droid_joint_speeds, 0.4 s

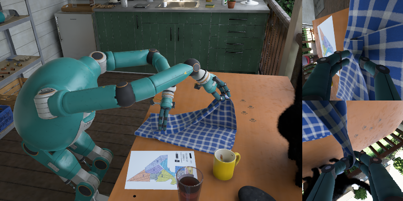R joints 132 29 -77 46 80 -55 -26, 796 59 194, 65 31 -69, 6 89 46, 0, tips 0 -5 145, 12 5 147, -12 4 146. L joints 106 61 -73 103 -70 48 147, 519 -11 33, -2 -68 -73, -3 73 -68, 13, tips 0 15 145, 12 -15 146, -12 -15 146. Torso joints 308. Camera 736 -1013 783, -22 83 -50, 97 24 -4

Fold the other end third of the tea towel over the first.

[0.00, 0.00, 0.00, 0.00, 0.00, 0.00, 0.00, 1.00, 0.000, 0.000, 0.000, 0.000, 0.000, 0.000, 0.000, 0.000, 0.000, 0.00, 0.00, 0.00, 0.01, 0.01, 0.01, 0.04, 0.89, 0.000, 0.000, 0.000, 0.000, 0.003, -0.002, 0.000, 0.000, 0.000, 0.000]
